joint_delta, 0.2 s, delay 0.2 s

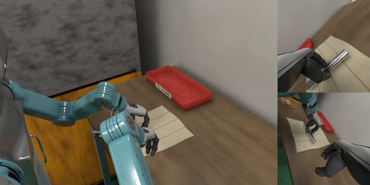R joints 64 36 -51 132 49 -95 45, 440 -97 972, 0 0 -100, 87 49 0, 39, tips 15 20 124, 21 73 125, 4 74 125. L joints 46 17 -41 115 13 -103 45, 513 103 901, 0 0 -100, -100 0 0, 19, tips 15 -29 124, 21 -63 125, 4 -63 125. Torso joints 269. Base. Camera 224 -611 1547, 33 78 -52, 89 -44 -9

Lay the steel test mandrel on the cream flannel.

R500500500500500501500501t500499500i500500500m500501500 L496498498493495506503485t502475491i499518493m500509496 B500500500
